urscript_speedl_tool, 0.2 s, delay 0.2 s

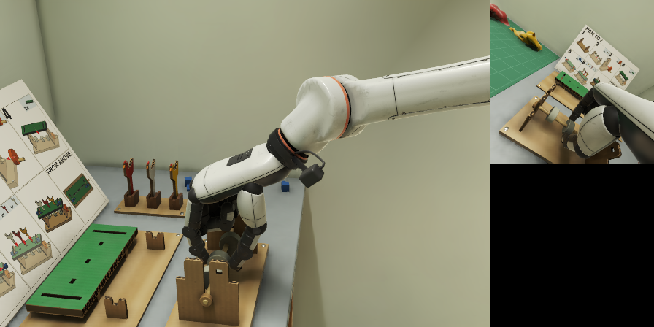R -44 470 695, -10 99 1, -98 -10 16, 15, tips 22 42 176, 21 92 178, 9 64 89, -14 60 80, -31 60 72. Base. Camera 534, 0 41 91, 100 1 0

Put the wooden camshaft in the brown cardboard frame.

speedl(in_tool([0.001, 0.001, 0.009, 0.00, 0.00, 0.00]), a=5)
rq_move(255)
set_thumb([0.000, 0.000, 0.000])
set_index([0.000, 0.000, 0.000])
set_middle([0.000, 0.000, 0.000])
set_ring([0.000, 0.000, 0.000])
set_little([0.000, 0.000, 0.000])
set_base([0.000, 0.000, 0.00])
